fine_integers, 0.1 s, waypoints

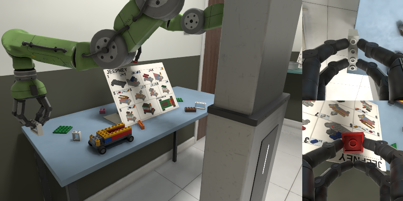R 496 -70 309, 5 15 -99, -37 92 12, 27, tips 19 -20 146, 18 22 146, -18 9 142, -18 -7 142. L 423 408 138, 0 1 -100, 14 -99 -1, 9, tips 18 13 145, 18 -12 145, -18 -12 145, -18 13 145. Base. Camera -284 539 413, 69 -66 -31, -69 -72 0
49600,-6967,30904,-5720,30074,2093,2666,1857,-2028,14614,1842,2238,14597,-1842,878,14247,-1842,-705,14217,42280,40760,13822,-31254,-2149,3,943,1841,1296,14522,1842,-1247,14483,-1842,-1228,14500,-1842,1293,14485,0,0,0

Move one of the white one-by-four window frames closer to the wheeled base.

47984,-5861,29759,-1213,29917,5092,1197,1857,-1175,14360,1842,843,14163,-1842,905,14200,-1842,-747,14215,40444,37772,8767,-31203,-3076,-20,0,1841,-421,13707,1842,1532,12988,-1842,1667,12909,-1842,-1603,12891,-64,-1,0
